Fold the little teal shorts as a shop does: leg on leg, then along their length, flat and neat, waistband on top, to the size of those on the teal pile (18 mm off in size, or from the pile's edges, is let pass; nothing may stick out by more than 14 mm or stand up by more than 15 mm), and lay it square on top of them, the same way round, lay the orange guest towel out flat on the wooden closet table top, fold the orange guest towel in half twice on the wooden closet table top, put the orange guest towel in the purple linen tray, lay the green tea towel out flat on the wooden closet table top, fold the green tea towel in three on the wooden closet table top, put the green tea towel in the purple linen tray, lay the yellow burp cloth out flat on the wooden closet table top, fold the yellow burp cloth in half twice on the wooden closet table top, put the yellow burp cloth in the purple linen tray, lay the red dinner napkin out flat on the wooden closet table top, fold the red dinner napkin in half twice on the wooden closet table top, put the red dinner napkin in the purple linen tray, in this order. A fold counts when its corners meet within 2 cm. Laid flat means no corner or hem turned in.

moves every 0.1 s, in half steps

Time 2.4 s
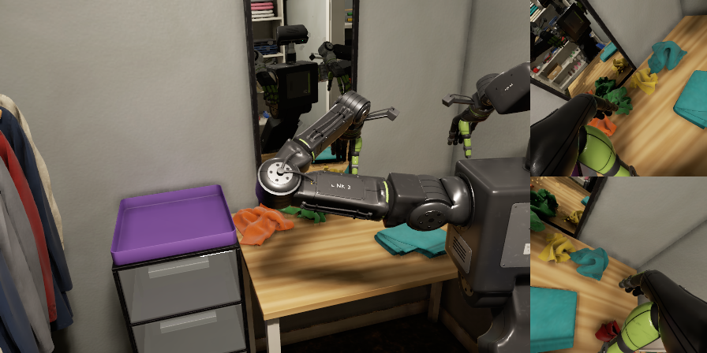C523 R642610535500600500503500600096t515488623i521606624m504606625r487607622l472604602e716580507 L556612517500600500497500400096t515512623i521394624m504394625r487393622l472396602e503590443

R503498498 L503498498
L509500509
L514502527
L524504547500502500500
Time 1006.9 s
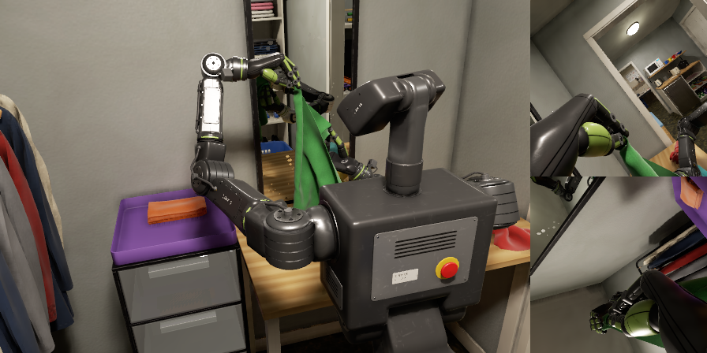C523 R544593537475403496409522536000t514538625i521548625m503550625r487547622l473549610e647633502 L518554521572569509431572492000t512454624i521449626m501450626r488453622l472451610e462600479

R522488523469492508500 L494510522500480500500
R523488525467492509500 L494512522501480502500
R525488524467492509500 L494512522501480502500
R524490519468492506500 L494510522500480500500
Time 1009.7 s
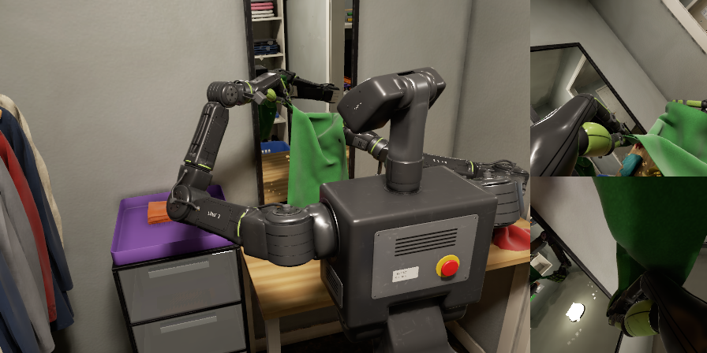C523 R558588553491456589401492486000t514539625i521548625m503549625r487547622l473549610e659623498 L512568539551569551451572452000t512454624i521449626m501450626r488453622l472451610e448612466

hold
hold
R500496497489496508500 L499502498502494499500
R500494497476492515500 L497506500502490499500
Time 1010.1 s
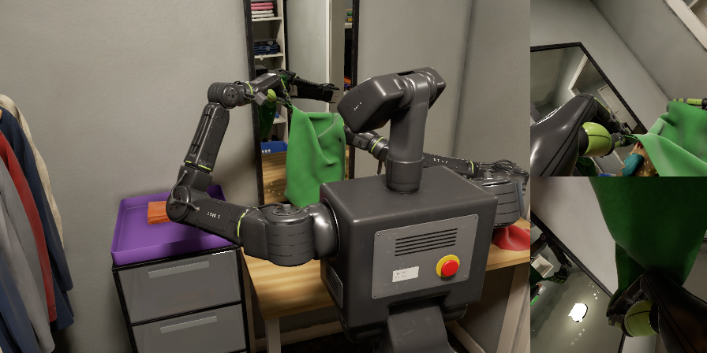C523 R558588553490461591402488484000t514539625i521548625m503549625r487547622l473549610e659623498 L511568539550568553453573451000t512454624i521449626m501450626r488453622l472451610e448612466

R499492496472490516500 L496510501500488500500
R502492496472492516500 L494508499500488500500
R502494496470492517500 L494508499502488499500
R500494497470492517500 L496508501502490499500
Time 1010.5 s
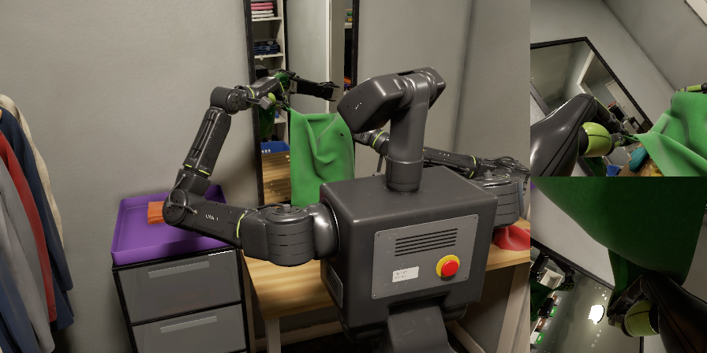C523 R558588553488480597405473482000t514539625i521548625m503549625r487547622l473549610e659621498 L510571540546568558457573447000t512454624i521449626m501450626r488453622l472451610e446613464

R500494497473492517500 L496508501500490500500
R500494497473492517500 L496506498500488500500
R500494497470492517500 L496504498502488499500
R503492498470492517500 L496504498502488499500
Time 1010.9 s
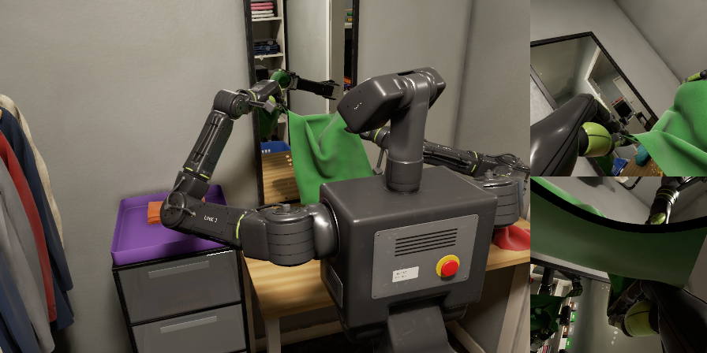C523 R557588553483499599411457485000t514539625i521548625m503549625r487547622l473549610e660619499 L509572540541567561462574444000t512454624i521449626m501450626r488453622l472451610e445614462

R503492498473492517500 L496506498500488500500
R503494498473492517500 L496506498500488500500
R502494499472492516500 L496504501500488500500
R502494499472492516500 L494504499502488499500
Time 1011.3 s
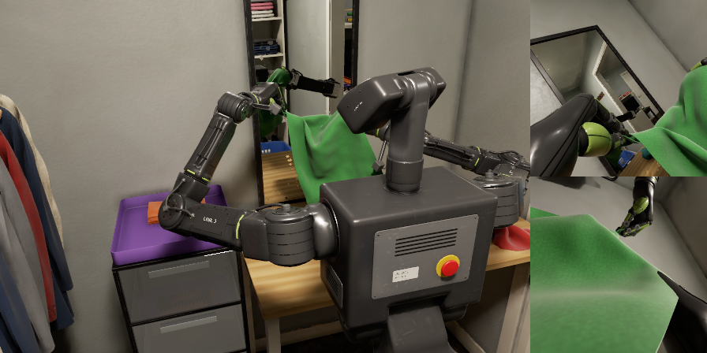C523 R557588553476517596418444490000t514539625i521548625m503549625r487547622l473549610e660617499 L507574541536567565468574441000t512454624i521449626m501450626r488453622l472451610e444615461

R502494499471496518500e500488503 L495504496502490499500
R502492499473500520500 L495502494500490500500
R499488496474504522500m501495498 L494500495501488502500
R501486494474504522500 L492500493503488500500
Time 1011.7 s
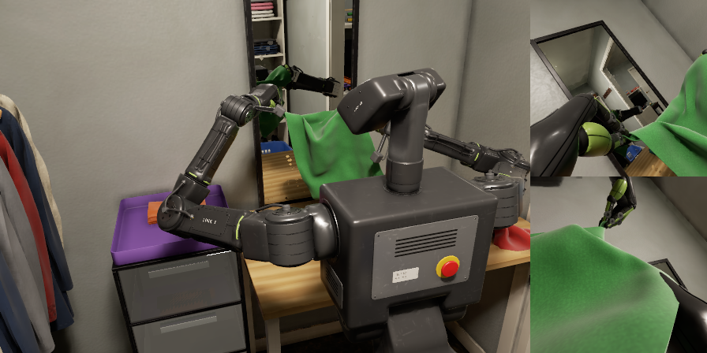C523 R557587552473533590427431503000t514539625i521548625m503549625r487547622l473549610e659615500 L506575540530566568472575440000t512454624i521449626m501450626r488453622l472451610e444616460

R500486493474504519500 L494502492502488499500
R502484493474504519500 L494502492502488499500
R501482492473504520500 L494502492500488500500
R501480492474504522500 L493502490501488502500
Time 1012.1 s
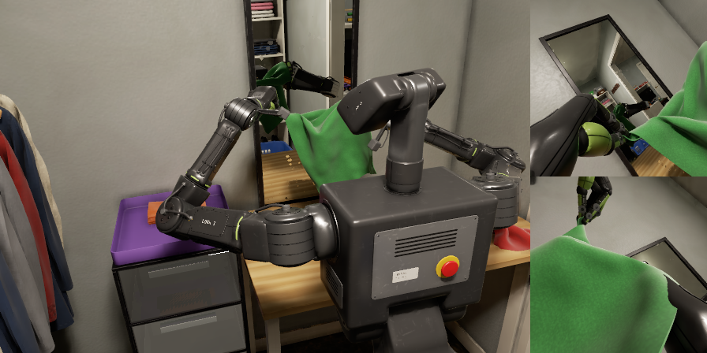C523 R557584551469546583438424520000t514539625i521548625m503548625r487547622l473549610e656614502 L504575539525566571478575438000t512453624i521449626m501450626r488453622l472451610e443616459

R499480491475506521500 L492502489503490500500
R500480493474506519500 L492502489502490499500
R501478492473504520500 L492502489500488500500
R501476492474504522500 L493502488500488500500
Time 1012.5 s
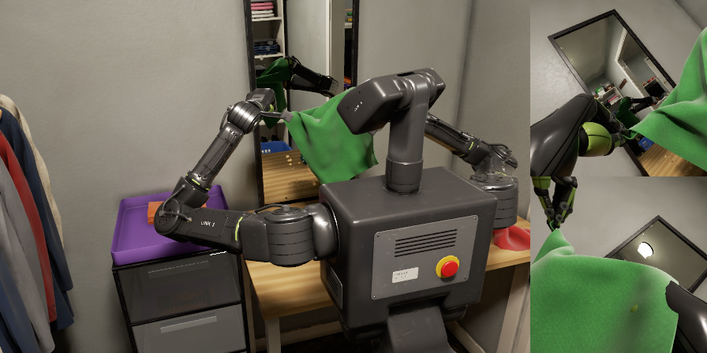C523 R557581550464557574451421537000t514539625i521548625m503548625r487547622l473549610e652613505 L502576537519565574483576437000t513453624i521449626m501450626r488453622l472451610e442617458

R503476490474504522500 L493500488500488500500
R503476490474504519500e489482508 L493498488502488499500
R501480492479504515500 L495498489503490500500
R502486493485502511500 L496498491501494502500
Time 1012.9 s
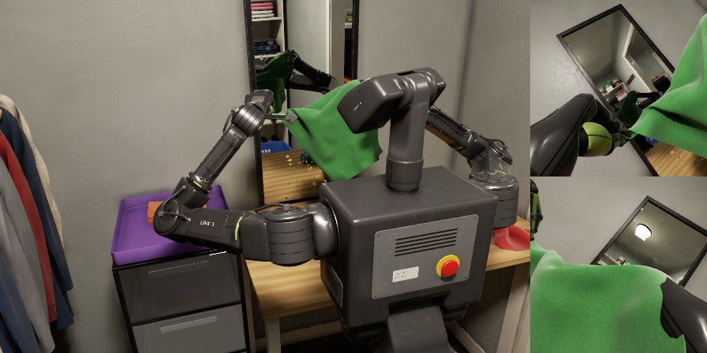C523 R557577548458564565463423552000t514539625i521548625m504548625r487547622l473549610e649609506 L500577535514564576488577437000t513453624i521449626m501450626r488453622l472451610e442617457

R502492496492502506500
hold
hold
hold
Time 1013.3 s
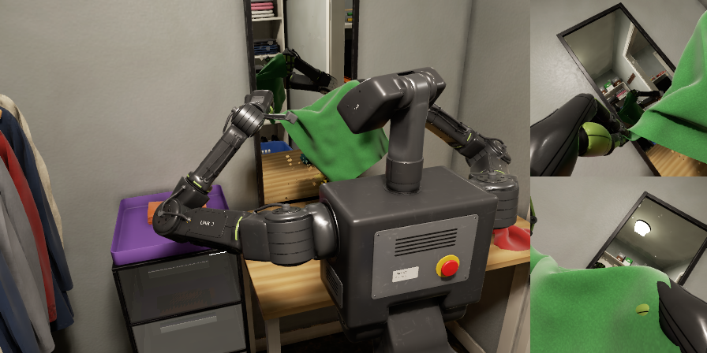C523 R557577548457565563464424554000t514539625i521548625m504548625r487547622l473549610e649609507 L500577535513564575488577437000t513453624i521449626m501450626r488453622l472451610e442617457

hold
hold
hold
hold
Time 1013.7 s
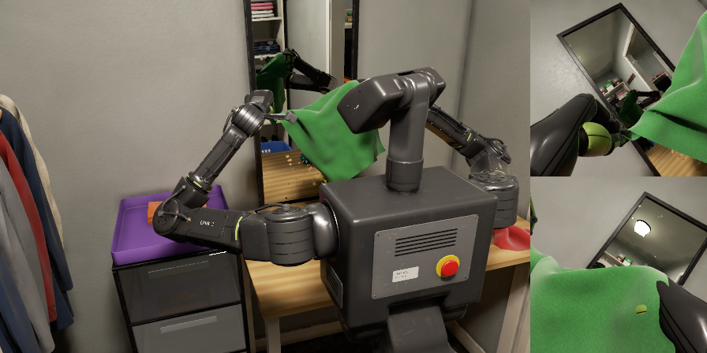C523 R557577548458564564464424554000t514539625i521548625m504548625r487547622l473549610e649609507 L500577535513564575488577437000t513453624i521449626m501450626r488453622l472451610e442617457

hold
hold
hold
hold
